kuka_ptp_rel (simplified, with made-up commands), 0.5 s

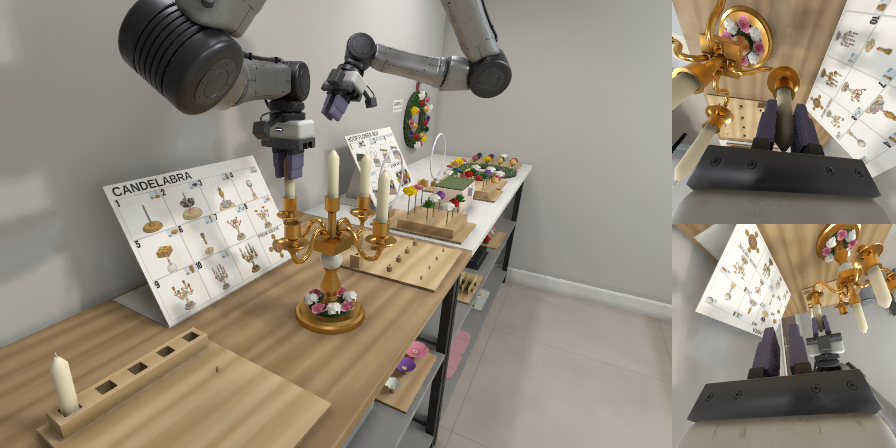R joints -38 23 12 140 52 -79 -49, 222 -255 390, 28 49 -82, -86 50 0, 15. L joints 39 16 -95 109 38 -89 -14, 257 -16 290, -1 0 -100, 94 -33 -1, 20. Torso joints 723. Base. Camera 0 749 473, 19 -92 -34, -98 -21 2

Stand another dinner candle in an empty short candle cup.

L: PTP_REL {A1 0.03, A2 0.15, A3 -0.03, A4 0.23, A5 -0.16, A6 0.01, A7 0.07}
L: GRIP(34.1)
